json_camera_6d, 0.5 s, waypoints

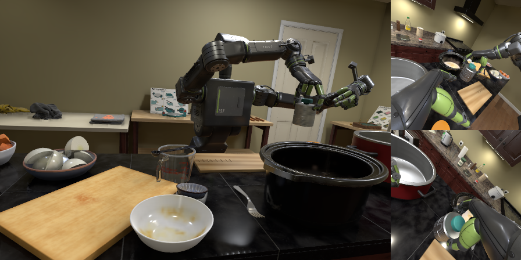R 403 -91 861, -8 97 23, 44 24 -86, 65, tips 9 7 124, 24 87 125, 6 88 125, -10 43 56, -22 41 51. L 563 -120 991, -90 40 17, 9 -21 97, 96, tips 15 13 123, 23 -101 126, 6 -106 125, -9 -40 66, -21 -39 60. Base. Camera 325, 8 -97 -22
{"right": {"position": [0.403, -0.091, 0.861], "rotation": [0.894, -0.027, 0.448, 0.441, 0.242, -0.865], "gripper": 0.065, "thumb": [0.009, 0.007, 0.124], "index": [0.024, 0.087, 0.125], "middle": [0.006, 0.088, 0.125], "ring": [-0.010, 0.043, 0.056], "little": [-0.022, 0.041, 0.051]}, "left": {"position": [0.563, -0.120, 0.991], "rotation": [-0.428, -0.890, -0.155, 0.088, -0.212, 0.973], "gripper": 0.096, "thumb": [0.015, 0.013, 0.123], "index": [0.023, -0.101, 0.126], "middle": [0.006, -0.106, 0.125], "ring": [-0.009, -0.040, 0.066], "little": [-0.021, -0.039, 0.060]}, "base": [0.000, 0.000, 0.000]}

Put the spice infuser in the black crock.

{"right": {"position": [0.324, -0.050, 0.684], "rotation": [0.980, 0.036, 0.197, 0.183, 0.231, -0.956], "gripper": 0.049, "thumb": [0.011, 0.032, 0.121], "index": [0.023, 0.076, 0.125], "middle": [0.006, 0.074, 0.123], "ring": [-0.011, 0.043, 0.056], "little": [-0.021, 0.041, 0.051]}, "left": {"position": [0.562, -0.120, 0.990], "rotation": [-0.429, -0.890, -0.155, 0.088, -0.212, 0.973], "gripper": 0.096, "thumb": [0.015, 0.013, 0.123], "index": [0.024, -0.106, 0.124], "middle": [0.006, -0.106, 0.125], "ring": [-0.009, -0.040, 0.066], "little": [-0.021, -0.039, 0.060]}, "base": [0.000, 0.000, 0.000]}
